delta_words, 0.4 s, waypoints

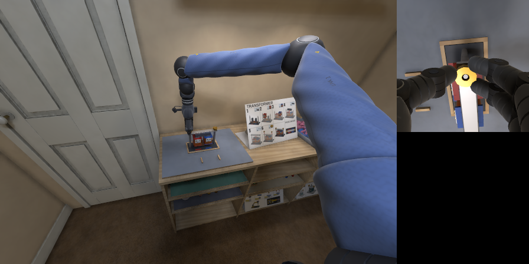R -57 468 656, 0 100 0, -6 0 100, 14, tips 0 -19 176, 15 15 177, -15 21 178. Camera 627, 0 59 81, 100 0 0

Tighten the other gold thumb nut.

R right 1 up 3 ccw 11 open 7t500495500i500504500m500505500
